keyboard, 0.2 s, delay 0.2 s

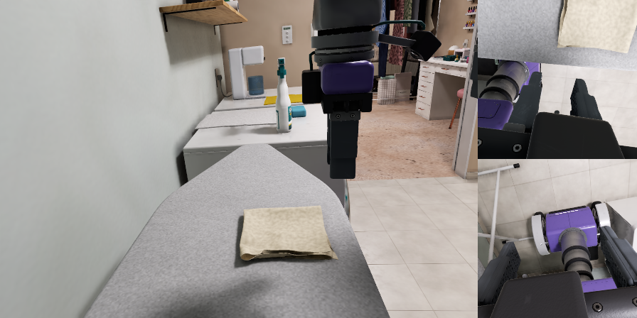R 439 113 513, 0 100 0, 100 0 -10, 94. L 114 153 367, -1 100 0, 19 0 98, 36. Camera 1185, -3 35 94, 100 10 0

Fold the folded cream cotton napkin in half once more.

esc
